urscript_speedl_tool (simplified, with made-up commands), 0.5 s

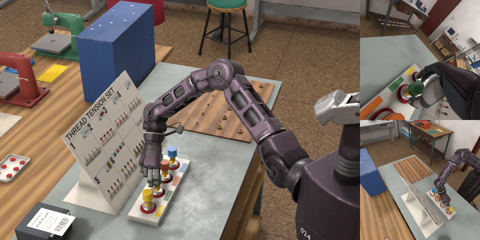R -91 1043 1203, 0 100 0, -17 0 -99, 45, tips 13 10 104, 20 68 105, 5 68 105, -8 34 56, -18 33 50. Base. Camera 1127, -1 57 82, 100 2 0

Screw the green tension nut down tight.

speedl(in_tool([0.001, 0.000, 0.000, 0.00, -0.01, -0.70]), a=5)
rq_move(169)
set_thumb([0.001, 0.023, -0.002])
set_index([0.000, -0.020, 0.000])
set_middle([0.000, -0.019, -0.001])
set_ring([0.000, 0.000, 0.000])
set_little([0.000, 0.000, 0.000])
set_base([0.000, 0.000, 0.000])
